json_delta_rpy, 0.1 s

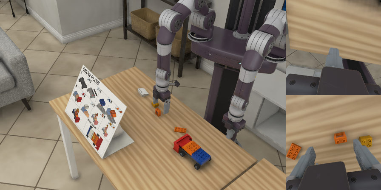R 330 -268 78, 1 0 -100, -47 -88 -1, 88. L 369 126 92, 0 0 -100, -37 -93 0, 0. Base. Camera 1451 225 1159, -68 -37 -63, -49 87 1

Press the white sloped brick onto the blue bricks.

{"right": {"position": {"x": -16.7, "y": -23.2, "z": -0.4}, "rotation": {"roll": -0.1, "pitch": -0.2, "yaw": -0.7}}, "left": {"position": {"x": -0.3, "y": -0.1, "z": 0.1}}}
